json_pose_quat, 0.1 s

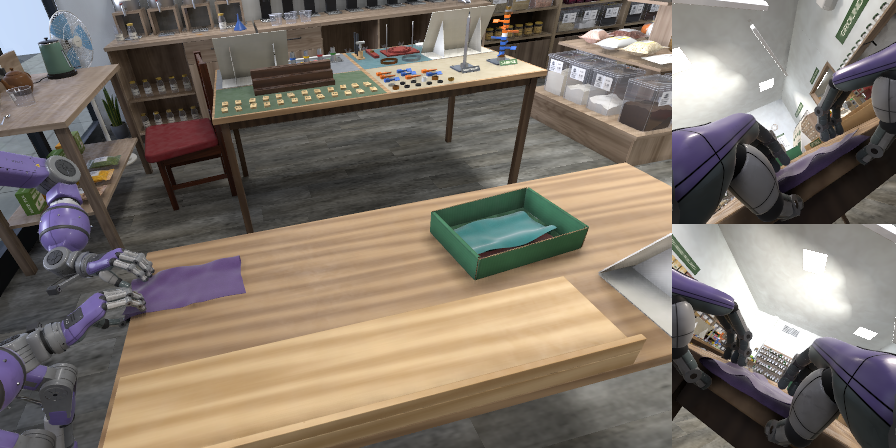R 460 -44 2, 72 35 -60, 57 19 80, 39, tips 16 20 124, 21 74 125, 4 74 125, -13 71 122. L 460 50 1, 72 -35 -59, -57 18 -80, 38, tips 16 -21 124, 21 -74 125, 4 -73 125, -13 -71 122. Base. Camera 815 -797 658, 14 81 -57, 97 -22 -7
{"right": {"position": [0.460, -0.044, 0.002], "rotation": [0.221, 0.504, 0.738, 0.391], "gripper": 0.039, "thumb": [0.016, 0.020, 0.124], "index": [0.021, 0.074, 0.125], "middle": [0.004, 0.074, 0.125], "ring": [-0.013, 0.071, 0.122]}, "left": {"position": [0.460, 0.050, 0.001], "rotation": [0.222, -0.506, 0.736, -0.391], "gripper": 0.038, "thumb": [0.016, -0.021, 0.124], "index": [0.021, -0.074, 0.125], "middle": [0.004, -0.073, 0.125], "ring": [-0.013, -0.071, 0.122]}, "base": [0.000, 0.000, 0.000]}

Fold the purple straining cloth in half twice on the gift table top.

{"right": {"position": [0.459, -0.045, 0.007], "rotation": [0.222, 0.504, 0.736, 0.394], "gripper": 0.032, "thumb": [0.016, 0.025, 0.123], "index": [0.021, 0.072, 0.124], "middle": [0.004, 0.072, 0.125], "ring": [-0.013, 0.070, 0.122]}, "left": {"position": [0.459, 0.052, 0.006], "rotation": [0.223, -0.505, 0.735, -0.393], "gripper": 0.029, "thumb": [0.016, -0.027, 0.123], "index": [0.021, -0.072, 0.125], "middle": [0.004, -0.071, 0.125], "ring": [-0.013, -0.070, 0.122]}}
